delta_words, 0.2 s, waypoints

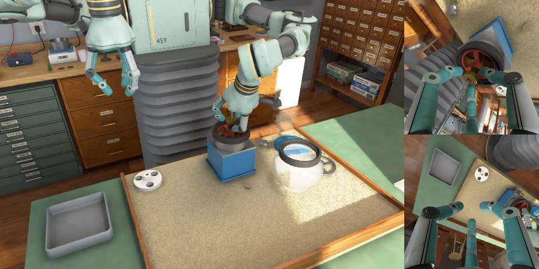R -186 256 593, 0 100 0, 92 0 38, 36, tips 0 -26 147, 22 13 147, -22 13 147. L 72 424 725, -16 88 45, 29 47 -83, 38, tips 0 27 146, 24 -14 147, -23 -13 146. Base. Camera 1393, -2 55 84, 100 3 0

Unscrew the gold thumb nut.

R right 0 open 1i500500500m500500500 L left 2 up 1 near 1 tipnear 1 cw 30t500500500i500500500m500500500 B500500500
